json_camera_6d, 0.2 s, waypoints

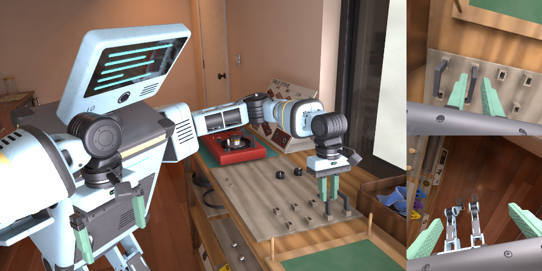R -166 193 601, 8 94 33, -62 31 -72, 110. L 361 173 914, 10 96 26, -97 15 -21, 24. Base. Camera 1479, -8 -94 -33
{"right": {"position": [-0.166, 0.193, 0.601], "rotation": [0.778, 0.151, -0.610, -0.623, 0.308, -0.719], "gripper": 0.110}, "left": {"position": [0.361, 0.173, 0.914], "rotation": [0.242, 0.228, -0.943, -0.965, 0.155, -0.210], "gripper": 0.024}, "base": [0.000, 0.000, 0.000]}

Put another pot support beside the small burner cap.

{"right": {"position": [-0.166, 0.193, 0.601], "rotation": [0.778, 0.152, -0.610, -0.624, 0.308, -0.719], "gripper": 0.110}, "left": {"position": [0.362, 0.181, 0.917], "rotation": [0.242, 0.229, -0.943, -0.965, 0.155, -0.210], "gripper": 0.024}, "base": [0.000, 0.000, 0.000]}
